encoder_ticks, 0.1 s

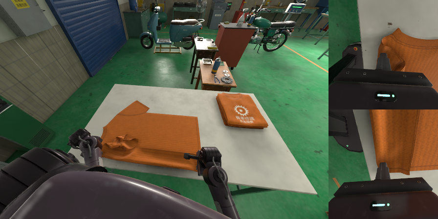R joints -13 9 -27 114 8 -98 -83, 340 -98 16, 1 0 -100, 97 24 1, 0. L joints -14 -9 48 114 31 -99 24, 214 479 17, 0 0 -100, 97 23 0, 0. Torso joints 789. Base. Head 20 49. Camera 125 28 697, 62 23 -75, 34 -94 0
1895,2147,1737,3344,2143,936,1100,0,1889,1942,2599,3343,2397,925,2323,0,789,0,0,2048,2277,2603

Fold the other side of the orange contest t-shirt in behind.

1892,2148,1737,3344,2142,936,1100,0,1887,1939,2600,3343,2397,926,2322,0,788,0,0,2048,2277,2603
